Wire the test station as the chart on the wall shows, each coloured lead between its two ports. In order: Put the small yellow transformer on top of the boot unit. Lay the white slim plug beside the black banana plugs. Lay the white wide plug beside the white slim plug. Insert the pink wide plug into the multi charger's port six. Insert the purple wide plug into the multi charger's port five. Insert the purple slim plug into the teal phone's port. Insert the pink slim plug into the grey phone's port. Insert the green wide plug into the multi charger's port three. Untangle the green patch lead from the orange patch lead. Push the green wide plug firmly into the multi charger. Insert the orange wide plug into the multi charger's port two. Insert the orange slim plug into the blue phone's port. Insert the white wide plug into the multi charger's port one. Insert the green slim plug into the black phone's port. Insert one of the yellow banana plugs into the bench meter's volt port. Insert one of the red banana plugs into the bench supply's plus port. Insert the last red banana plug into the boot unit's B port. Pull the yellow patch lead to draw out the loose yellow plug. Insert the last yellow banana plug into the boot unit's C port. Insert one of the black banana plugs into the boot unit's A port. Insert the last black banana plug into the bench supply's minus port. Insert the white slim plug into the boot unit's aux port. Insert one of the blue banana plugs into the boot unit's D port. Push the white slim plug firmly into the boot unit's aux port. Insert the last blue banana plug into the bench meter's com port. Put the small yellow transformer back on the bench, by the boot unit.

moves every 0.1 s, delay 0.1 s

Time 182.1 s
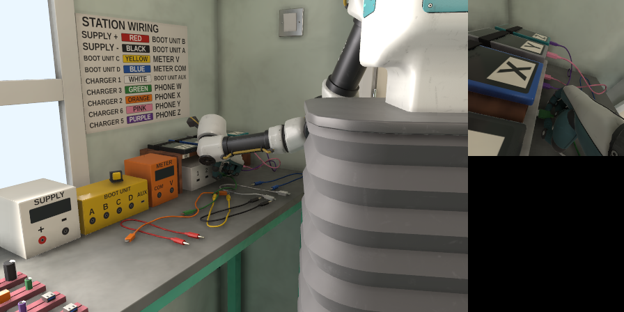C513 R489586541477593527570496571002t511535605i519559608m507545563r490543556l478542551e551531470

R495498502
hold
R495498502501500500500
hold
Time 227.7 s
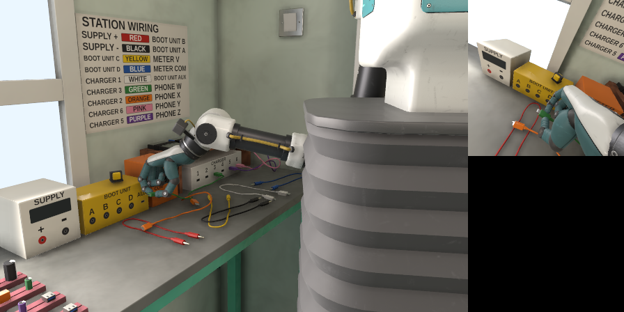C513 R453573463475594475413489547002t517534606i519557608m507545564r490543556l478542551e562541440

R497471485496492502500t501507497i501494497
R496483488
R495492489
R495496490
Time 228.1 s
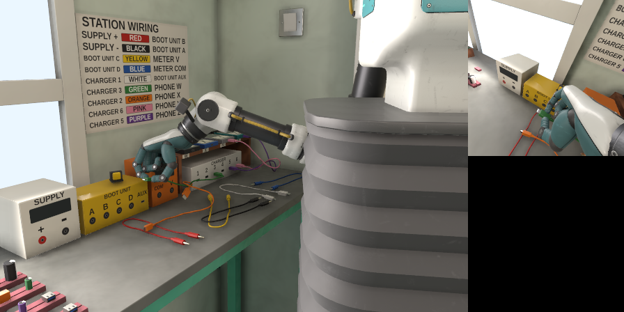C513 R452564458475592469409489540002t517534606i518557608m507545563r490543556l478542551e561541442

R495496489
R495496489
R496496491
Rt502508496i502492496
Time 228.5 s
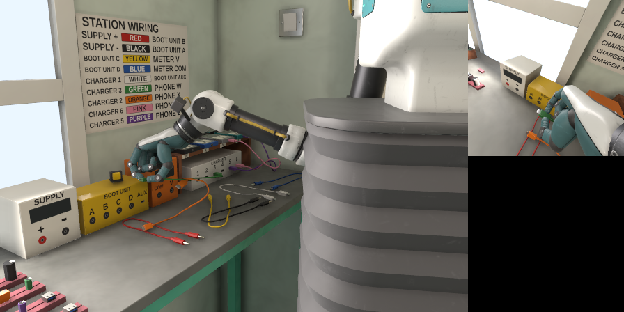C513 R450563455476592469409490540002t517534606i518557608m507545563r490543556l478542551e558541438

Rt502510495i502491495
Rt502511494i502490494
Rt503513493i502489493
Rt503514492i502487492
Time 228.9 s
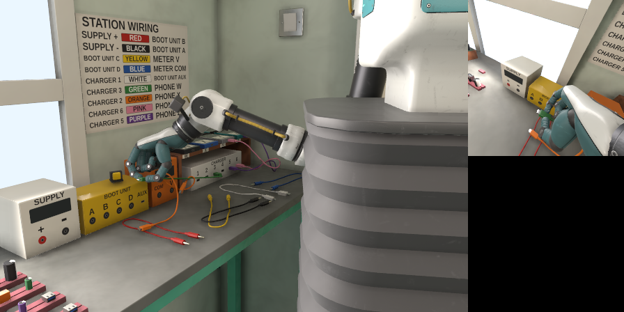C513 R450563454476592469409490540002t517534606i520556608m507545563r490543556l478542551e558541436

hold
Rt504515492
hold
hold
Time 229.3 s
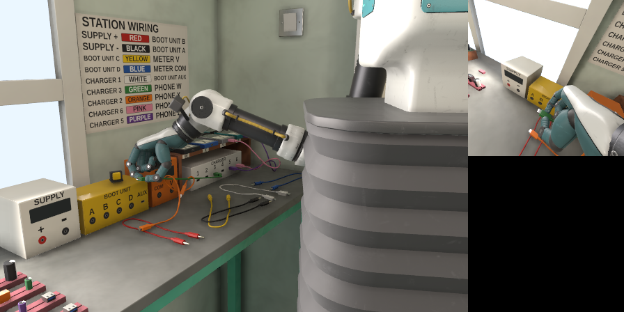C513 R450563454475592469409489540002t517534606i519556608m507545563r490543556l478542551e558541436

hold
hold
hold
hold
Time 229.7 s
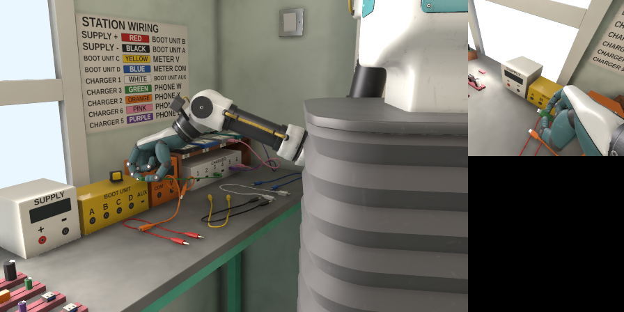C513 R450563454475592469409489540001t518534606i519556608m507545563r490543556l478542551e558541436

hold
hold
hold
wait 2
R499503499t502513493
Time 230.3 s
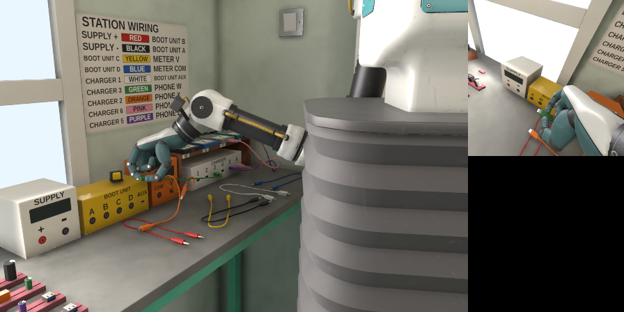C513 R450563454475592469409490540001t518534606i519556608m507545563r490543556l478542551e558541436

R499508500t502512494i502489493
R499516502500499500500t502510495i502491495
R499522505501499499500t501506497i501494497m500501499l500500499
R499526507502499499500t501504498i501495498
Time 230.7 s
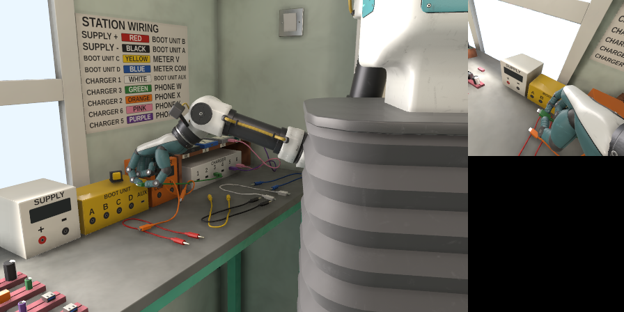C513 R449568455476592468409490540002t518534606i519556608m507545563r490543556l478542551e558541437

R498527507
R499528507503500499500l501500500
R499527508504501499500i501495497m500499501
R502525511505502498500
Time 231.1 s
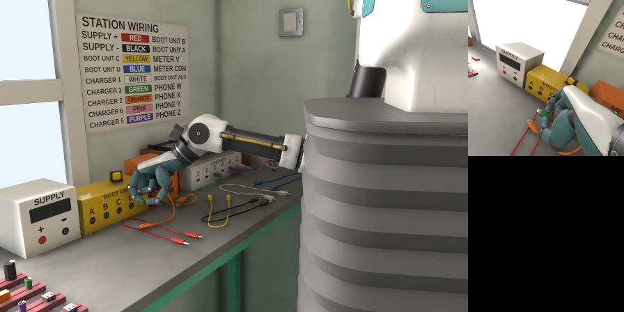C513 R449579458477593471408490539003t518534606i519557608m507546562r490543556l478542550e558541439

R504522515504503498500
R506519516504503498500l500499501
R507516516504502499500
R506511511503501499500
